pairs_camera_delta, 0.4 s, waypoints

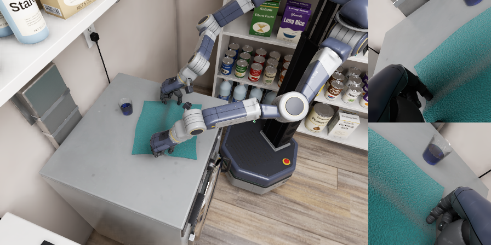R -61 -90 1120, 0 62 79, -100 -6 4, 31, tips 15 10 124, 15 69 126, 6 43 74, -10 40 66, -22 39 60. L -81 108 966, 0 61 79, 100 6 -4, 21, tips 15 -21 125, 15 -69 126, 6 -43 74, -10 -40 66, -22 -39 60. Camera 845, 0 -62 -79

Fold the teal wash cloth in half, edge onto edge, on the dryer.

R: position x=+1 y=+1 z=+2 rotation rx=+0.2 ry=+0.2 rz=-0.1 grip=-5 thumb thumb_x=+0 thumb_y=+0 thumb_z=+0 index index_x=+2 index_y=-11 index_z=-1 middle middle_x=+0 middle_y=+0 middle_z=+0 ring ring_x=+0 ring_y=+0 ring_z=+1 little little_x=+1 little_y=+0 little_z=+1 | L: position x=+2 y=+2 z=+1 rotation rx=+0.0 ry=+0.3 rz=-0.3 grip=-12 thumb thumb_x=+0 thumb_y=-8 thumb_z=+0 index index_x=+1 index_y=+11 index_z=+0 middle middle_x=+0 middle_y=+0 middle_z=+0 ring ring_x=+0 ring_y=+0 ring_z=+0 little little_x=+0 little_y=+0 little_z=+0
